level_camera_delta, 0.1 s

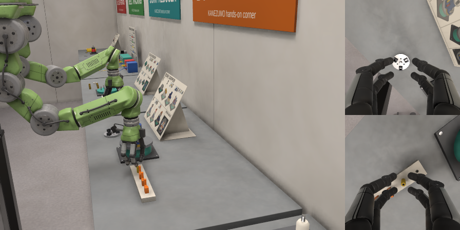R -170 577 1262, 0 100 0, 35 0 94, 23, tips 18 -19 147, 18 19 147, -18 20 146, -18 -20 147. L -314 485 1783, 0 100 0, 94 0 -35, 39, tips 18 28 147, 18 -27 146, -18 -28 146, -18 28 147. Base. Camera 645, -1 30 95, 100 3 0

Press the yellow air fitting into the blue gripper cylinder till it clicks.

R499500500500500500499t500500500i500500500m500500500r500500500 L500500500500500500501t500500500i500500500m500499500r500500500
